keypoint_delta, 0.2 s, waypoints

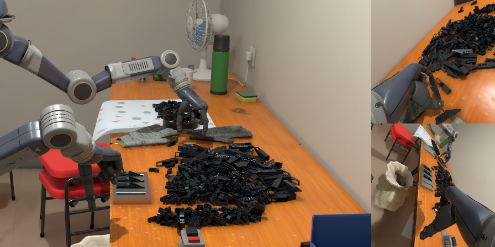R -159 533 1236, 25 97 6, 29 -14 95, 72, tips 15 -12 123, 16 105 124, 6 43 74, -9 40 67, -21 39 59. L 46 567 1848, -7 98 -16, -93 0 37, 46, tips 15 -5 125, 15 -88 125, 6 -44 67, -10 -41 59, -21 -41 53. Base. Camera 1377, 1 28 96, 100 -4 0

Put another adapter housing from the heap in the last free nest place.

R500500500499501495501499504t500500500i500500500m500500500r500500500l500500500 L473490465533504536499503533t500493500i500506500m500500500r500500500l500500500 B500500500
